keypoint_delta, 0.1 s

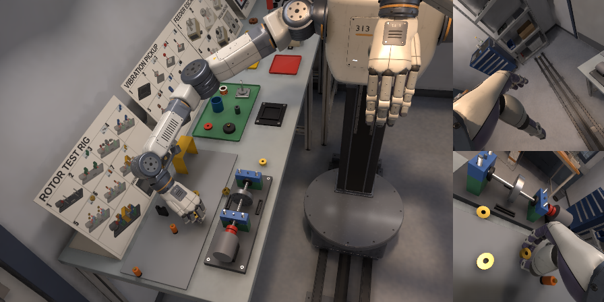R -247 923 613, 0 100 0, 84 0 -54, 18, tips 15 29 125, 24 62 126, 6 62 125, -10 40 65, -21 39 59. L 200 462 524, 0 100 0, 30 0 95, 96, tips 15 12 123, 21 -106 124, 4 -106 125, -13 -107 122, -28 -104 102. Base. Camera 948, -12 73 68, 99 16 0

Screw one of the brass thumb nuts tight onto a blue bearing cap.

R500500500514500491486500509t502517494i498491497m499494497r500500498l501500497 L500500500 B500500500
